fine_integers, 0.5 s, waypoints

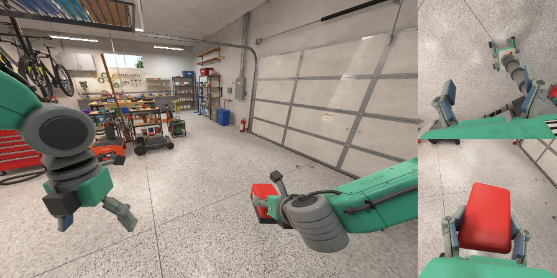R 497 -201 264, 81 0 -59, 0 -100 0, 77. L 337 226 352, 0 0 -100, 0 -100 0, 116. Base. Head 0 22. Camera 136 -2 633, 93 0 -38, 0 -100 0
49660,-20136,26355,27994,-32,14247,7734,33658,22616,35205,-31400,-1,29,11600,0,0,0,-3,3836

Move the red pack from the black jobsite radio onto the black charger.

49621,-20014,26468,27908,-88,14326,6791,33646,22626,35203,-31413,-9,20,11598,15597,-988,142,-6,3829
